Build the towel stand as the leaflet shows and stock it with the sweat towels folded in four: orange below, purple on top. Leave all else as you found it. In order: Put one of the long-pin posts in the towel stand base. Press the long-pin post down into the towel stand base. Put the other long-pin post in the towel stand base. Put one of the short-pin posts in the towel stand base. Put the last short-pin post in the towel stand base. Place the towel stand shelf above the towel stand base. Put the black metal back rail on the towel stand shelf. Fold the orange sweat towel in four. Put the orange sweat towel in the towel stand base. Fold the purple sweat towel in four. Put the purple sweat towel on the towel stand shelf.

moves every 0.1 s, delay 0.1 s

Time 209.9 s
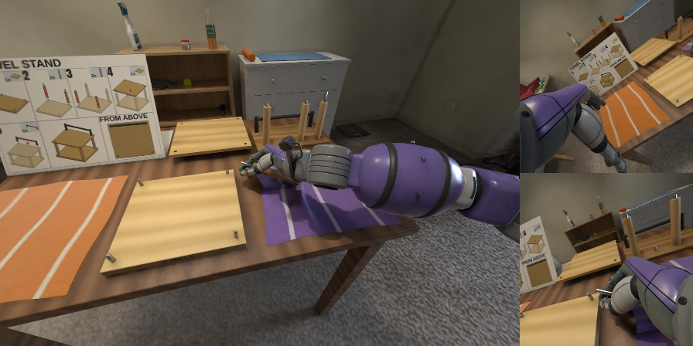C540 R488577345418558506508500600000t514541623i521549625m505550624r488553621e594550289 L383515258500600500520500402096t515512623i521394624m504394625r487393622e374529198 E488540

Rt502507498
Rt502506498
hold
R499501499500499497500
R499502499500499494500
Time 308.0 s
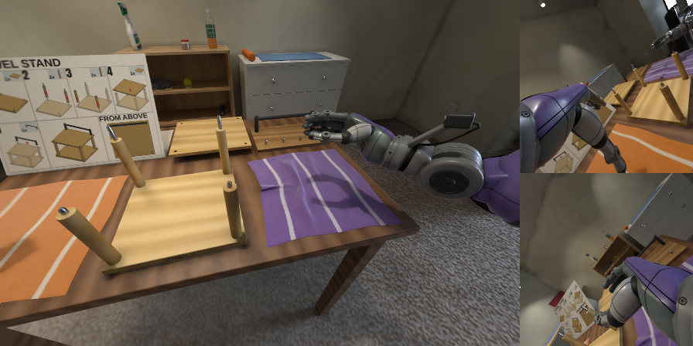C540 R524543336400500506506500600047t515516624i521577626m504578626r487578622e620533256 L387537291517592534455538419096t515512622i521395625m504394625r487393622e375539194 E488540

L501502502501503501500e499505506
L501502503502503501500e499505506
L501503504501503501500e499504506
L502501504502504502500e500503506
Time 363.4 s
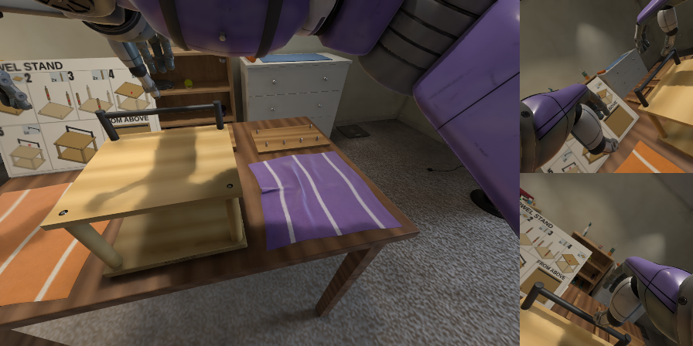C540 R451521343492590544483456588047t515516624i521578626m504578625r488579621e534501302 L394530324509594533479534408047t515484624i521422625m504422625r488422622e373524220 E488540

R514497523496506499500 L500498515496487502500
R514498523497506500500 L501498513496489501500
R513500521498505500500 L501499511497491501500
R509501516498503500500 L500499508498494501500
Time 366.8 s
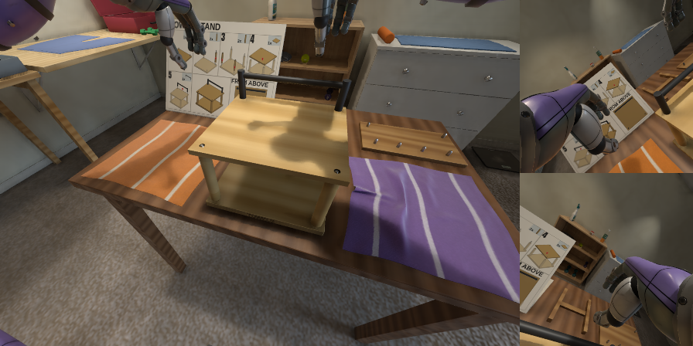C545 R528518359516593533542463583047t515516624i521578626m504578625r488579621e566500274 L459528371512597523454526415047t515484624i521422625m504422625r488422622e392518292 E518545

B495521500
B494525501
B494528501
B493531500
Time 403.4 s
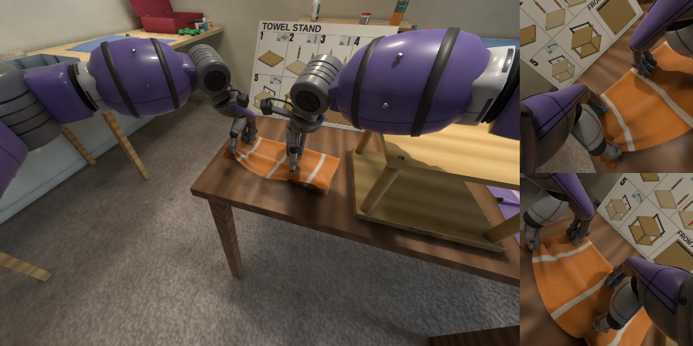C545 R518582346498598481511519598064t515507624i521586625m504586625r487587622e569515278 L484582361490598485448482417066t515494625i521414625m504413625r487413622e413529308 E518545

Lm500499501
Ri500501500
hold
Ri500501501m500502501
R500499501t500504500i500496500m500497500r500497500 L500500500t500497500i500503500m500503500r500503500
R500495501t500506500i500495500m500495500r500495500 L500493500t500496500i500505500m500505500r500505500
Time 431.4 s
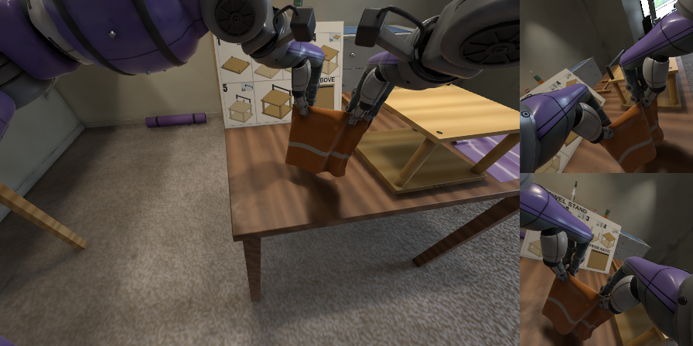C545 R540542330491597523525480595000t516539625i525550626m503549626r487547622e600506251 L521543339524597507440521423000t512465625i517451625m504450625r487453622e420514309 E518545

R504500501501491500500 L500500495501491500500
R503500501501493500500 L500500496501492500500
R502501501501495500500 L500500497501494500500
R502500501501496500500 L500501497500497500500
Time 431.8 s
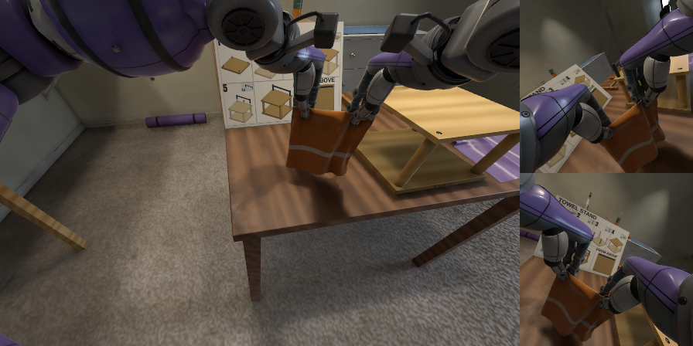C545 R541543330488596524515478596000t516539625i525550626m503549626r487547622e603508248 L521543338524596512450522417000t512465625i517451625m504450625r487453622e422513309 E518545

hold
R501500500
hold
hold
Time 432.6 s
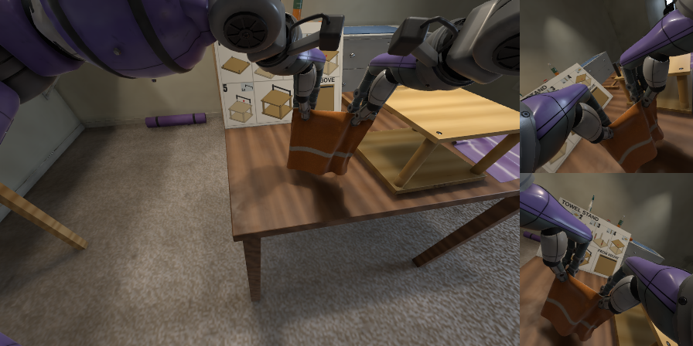C545 R542543330488596524513478597000t516539625i525550626m503549626r487547622e603508247 L521543337523597512450522416000t512465625i517451625m504450625r487453622e422513310 E518545

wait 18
B499499500
B496495502
L500499500 B490489505
B483483508
R501499498500500500500 B476477510
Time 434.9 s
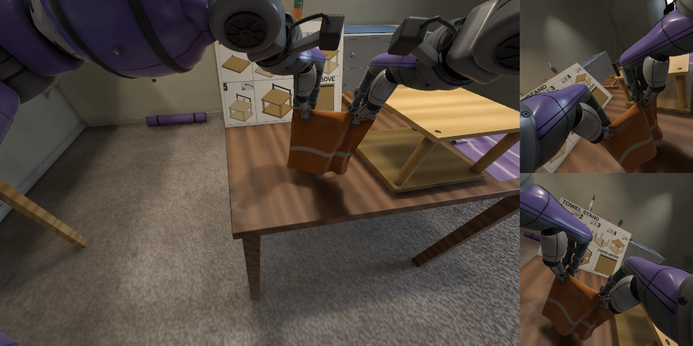C545 R542543330488596524513478597000t516539625i525550626m503549626r487547622e603508247 L521543337524597511450522416000t512465625i517451625m504450625r487453622e422512309 E518545

B472471512
B469467514
B467465515
B466465516
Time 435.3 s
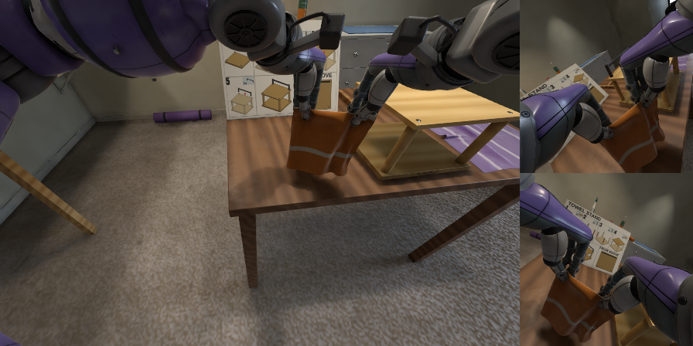C545 R542543330488596524513478597000t516539625i525550626m503550626r487547622e603508247 L521543337524597512450522416000t512465625i517451625m504450625r487453622e422512309 E518545

B466466515
Rt502524491 B468467515
B471470513
B476475511
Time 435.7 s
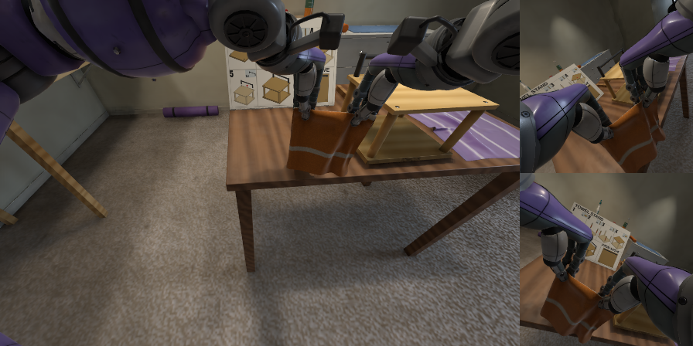C545 R542543330488596524513478597000t516539625i525550626m503550626r487547622e603508248 L521543337523597512450522416000t512465625i517451625m504450625r487453622e422513310 E518545

B481481508
B487487506
B494493503
hold
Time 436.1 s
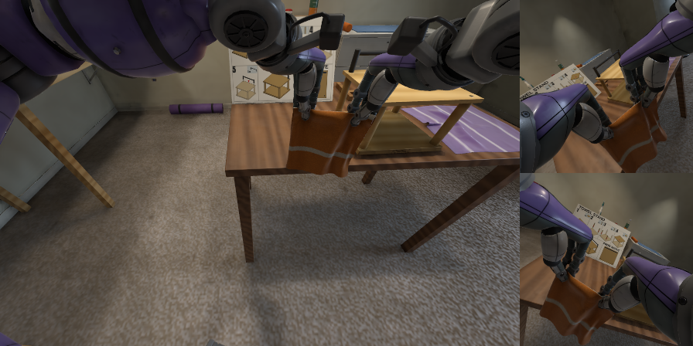C545 R542543330488596524513478597000t516539625i525551626m503550626r487547622e603508248 L521543337523597512450522416000t512465625i517451625m504450625r487453622e422513310 E518545

B501497501
B501494503
B500491505
B500488505
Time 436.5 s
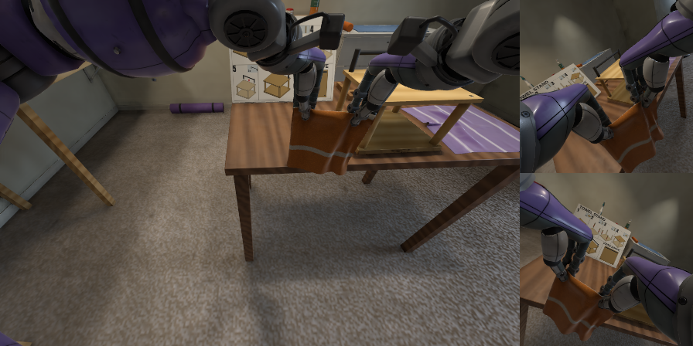C545 R542543330488596524513478597000t516539625i525551626m503550626r487547622e603508247 L521543337524597512450522416000t512465625i517451625m504450625r487453622e422512309 E518545

B501485506
B502482508
B502479509
B502477510
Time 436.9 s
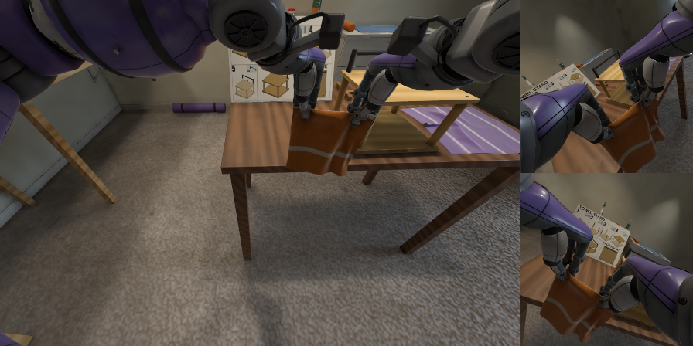C545 R542543330488596524513478597000t516539625i525551626m503550626r487547622e603508247 L521543337523597512450522416000t512465625i517451625m504450625r487453622e422512310 E518545

B503475511
B503473512
B503470513
B503468514
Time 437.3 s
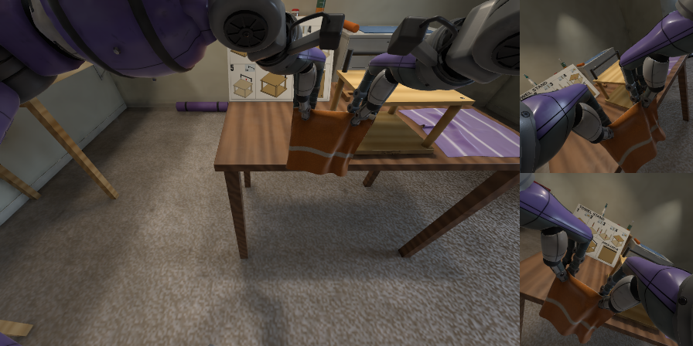C545 R542543330488596524513478597000t516539625i525551626m503550626r487547622e603508247 L521543337524597512450522416000t512465625i517451625m504450625r487453622e422512309 E518545

B503467515
B504466516
B504464516
B504462517
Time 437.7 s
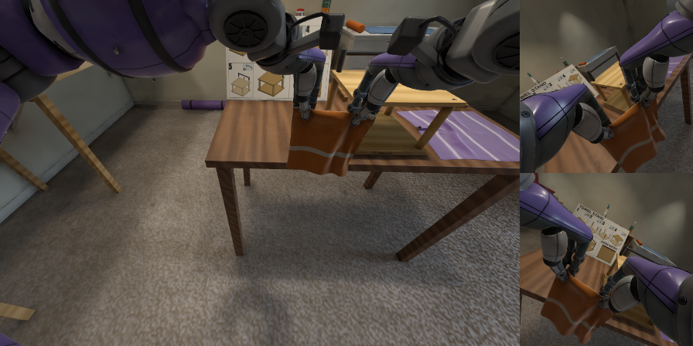C545 R542543330488596524513478597000t516539625i525551626m503550626r487547622e603508247 L521543337524597512450522416000t512465625i517451625m504450625r487453622e422513310 E518545

B504460517
B504460517
B505460518
B505460518
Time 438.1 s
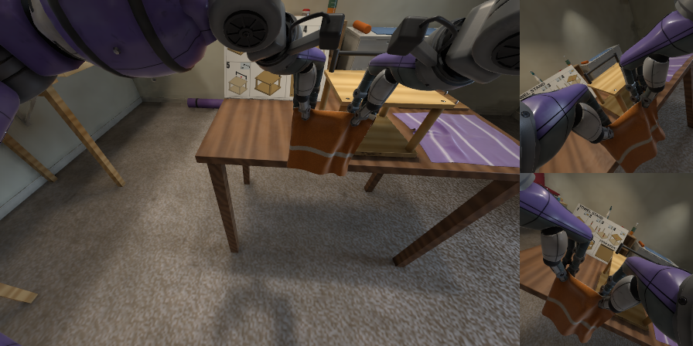C545 R542543330488596524513478597000t516539625i525551626m503550626r487547622e603508247 L521543337523597512450522416000t512465625i517451625m504450625r487453622e422513310 E518545

B505460518
B504459518
B504459518
B504460518
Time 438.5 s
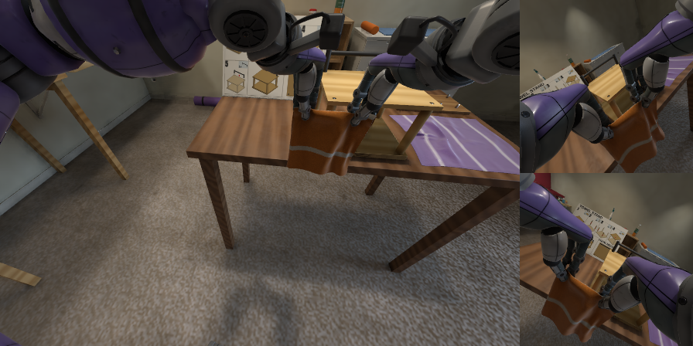C545 R542543330488596524513478597000t516539625i525551626m503550626r487547622e605508248 L521543337524597512450522416000t512465625i517451625m504450625r487453622e423512309 E518545

B504461517
B504461517
B504462517
B504465516
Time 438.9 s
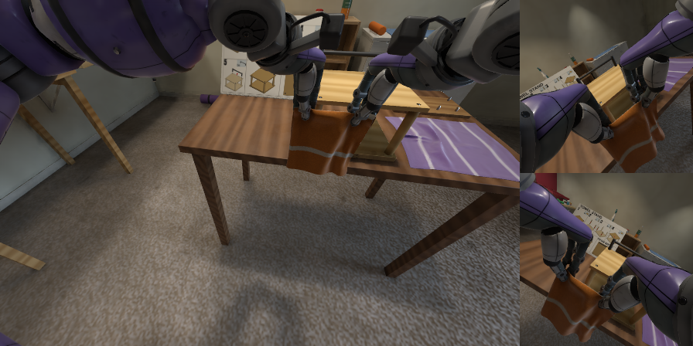C545 R542543330488596524513478597000t516539625i525551626m503550626r487547622e603508247 L521543337524597512450522416000t512465625i517451625m504450625r487453622e422513309 E518545

B504466515
B504467515
B503468514
B503470513
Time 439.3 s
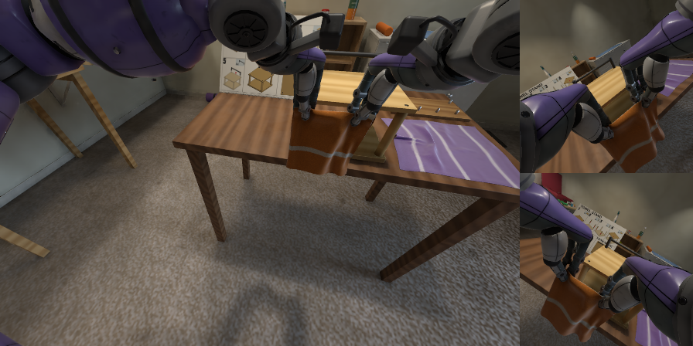C545 R542543330488596524513478597000t516539625i525551626m503550626r487547622e604508248 L521543337523597512450522416000t512465625i517451625m504450625r487453622e423512309 E518545

B503473512
B503475511
B502478509
B502480509
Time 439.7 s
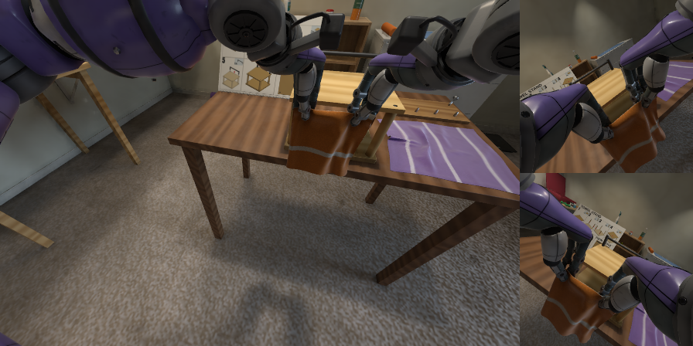C545 R542543330488596524513478597000t516539625i525551626m503550626r487547622e603508247 L521543337523597512450522416000t512465625i517451625m504450625r487453622e422512310 E518545

B502483508
B501485507
B501489505
B501492504
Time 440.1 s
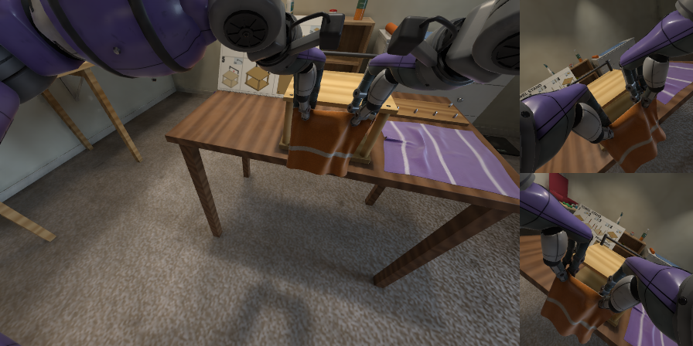C545 R542543330488596524513478597000t516539625i525551626m503550626r487547622e603508247 L521543337523597512450522416000t512465625i517451625m504450625r487453622e422512309 E518545

B501494502
hold
hold
hold
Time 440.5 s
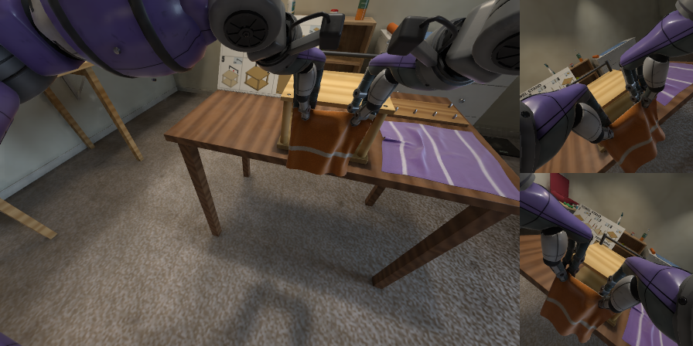C545 R542543330488596524513478597000t516539625i525551626m503550626r487547622e603508247 L521543337523597512450522416000t512465625i517451625m504450625r487453622e422512310 E518545

hold
hold
hold
hold
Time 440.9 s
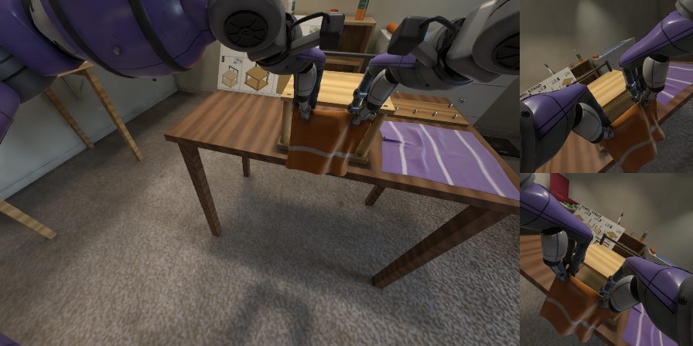C545 R542543330488596524513478597000t516539625i525551626m503550626r487547622e603508247 L521543337523597512450522416000t512465625i517451625m504450625r487453622e422512310 E518545

hold
R500500500 L500500500 E499499
E486492
E462479
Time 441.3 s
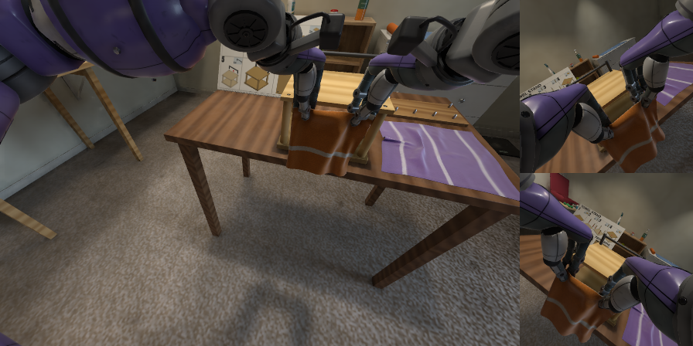C545 R542543330488596524513478597000t516539625i525551626m503550626r487547622e603508247 L521543337523597512450522416000t512465625i517451625m504450625r487453622e422512309 E518545

E438465
E430461
E444469
hold
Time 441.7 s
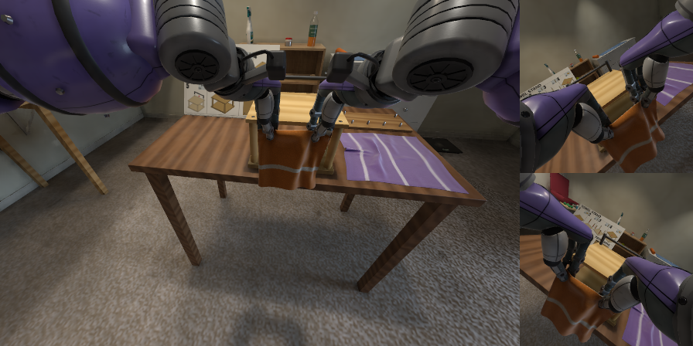C538 R521545336483596521493478597000t516539625i525551626m503550626r487547622e598510267 L499545339521597516468522408000t512465625i517451625m504450625r487453622e408515292 E507539

hold
hold
hold
hold
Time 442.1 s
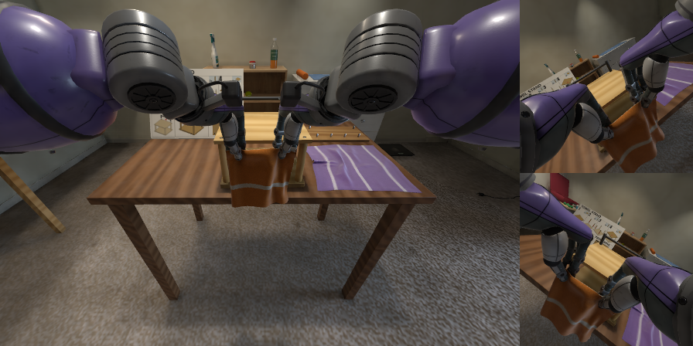C535 R509546338481596519482478596000t516539625i525551626m503550626r487547622e593512278 L487546338519597518479522405000t512465625i517451625m504450625r487453622e401516281 E500535

hold
R500504500502500500500 L500504500502499500500
R501508500504499500500 L500509501505498501500
R501513501506499500500 L500514502507499501500
R500515503508500500500 L501516503508500500500
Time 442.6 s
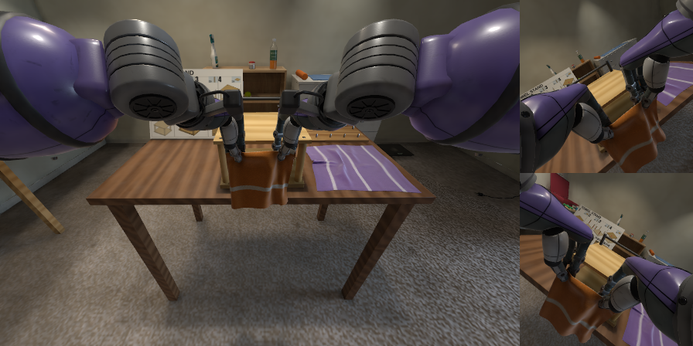C535 R509548338481596521482475595000t516539625i525551626m503550626r487547622e593513278 L487548338518596522480525405000t512465625i517451625m504450625r487453622e401517281 E500535

R501517504509500499500 L501517503508500500500
R501517503508500499500 L501515502508500500500
R501516504508500500500 L501515503509500501500
R501516504508500500500 L501516505508499501500
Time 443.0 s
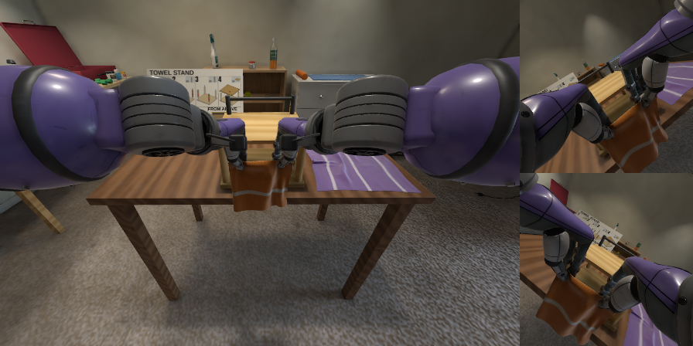C535 R509554340482593532481464592000t516539625i525551626m503550626r487547622e595518278 L487554340518593533480536409000t512465625i517451625m504450625r487453622e400522282 E500535

R501516505508500499500e501512501 L501516506508499501500e501511503
R501514505508500499500e500511502 L501514506508500500500e501510501
R500513506508500500500e500513502 L501514506508500500500
R501514508508500500500e499515502 L501514507508499501500
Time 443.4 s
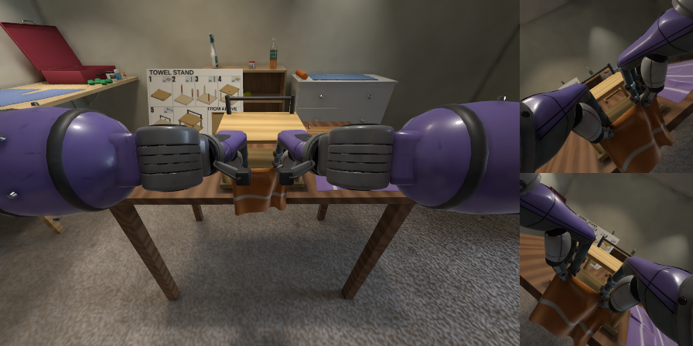C535 R509560342483589543481454587000t516539625i525551626m503550626r487547622e595524279 L488561343517588544480546414000t512465625i517451625m504450625r487453622e401527283 E500535

R501515510507501500500e498515503 L502514508507499501500
R500513510508501500500 L501512509507499500500
R499513510507501500500 L501513509507499500500
R500512510507500500500 L501512510507498500500
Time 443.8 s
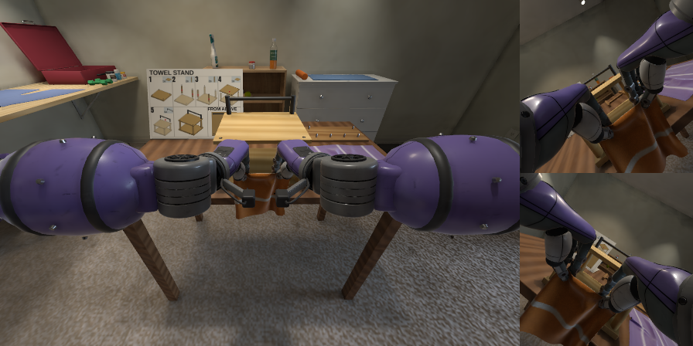C535 R509566346484583553482445581000t516539625i525551626m503550626r487547622e594530280 L488566346515583553481555419000t512465625i517451625m504450625r487453622e402533284 E500535

R501512512507500499500 L501512512507498500500
R501512513506501499500m502492496 L501512513506499501500
R499511513505501500500 L501511513505499501500
R499510512505500500500i494485494 L501510512505499501500
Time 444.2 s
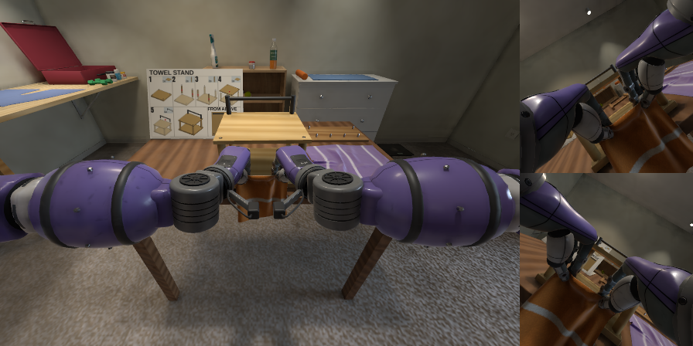C535 R510571351485578561482437576000t516540625i525551626m503550626r487547622e593536281 L488571351514578561482563424000t512465625i517451625m504450625r487453622e404539285 E500535

R500509513504500500500e495507503 L501509513504500500500e506506503
R501509513504500499500e495505503 L500509514504500500500e505505502
R501508514503501499500i502482493e495506503 L499508514504499500500e506506503
R501508514503501500500e495507503 L500508514503499501500
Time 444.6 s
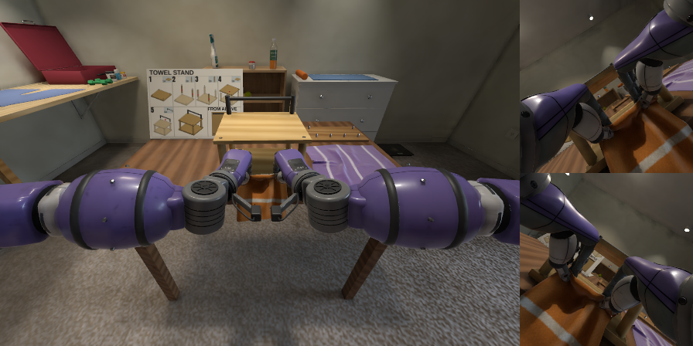C535 R510575357485574565481433572000t514539625i517553626m504550626r487547622e591540283 L489575357513574566482567428000t512465625i517451625m504450625r487453622e407542286 E500535

R501506512 L500507512
R500505510502500500500 L500505510501500500500
R500503508 L500504507501500500500
R500502506 L499502505
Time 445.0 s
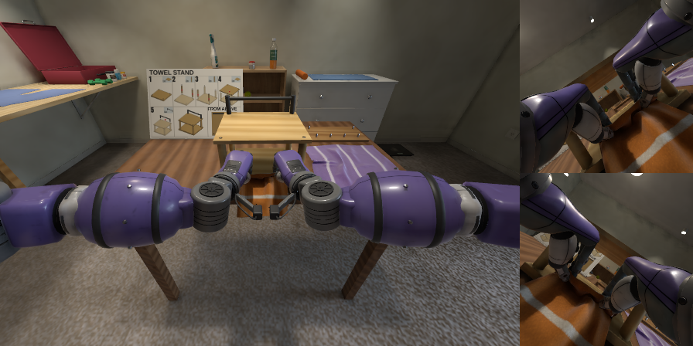C535 R510578362486572568482431570000t514539625i517553626m504550626r487547622e589542284 L489578362512572568482569430000t512465625i517451625m504450625r487453622e409544287 E500535

R500501503 L500501503
hold
hold
hold
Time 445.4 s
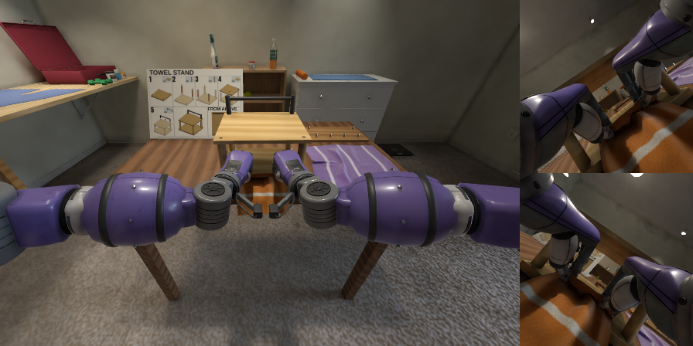C535 R510578364486572568482430569000t514539625i517553626m504550626r487547622e588543284 L489578364512572569482570430000t512465625i517451625m504450625r487453622e410545288 E500535

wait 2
R500500502 L499500501
R499501504 L499501503
R498501506500500499500 L499501506500499500500
R498501507 L500502507
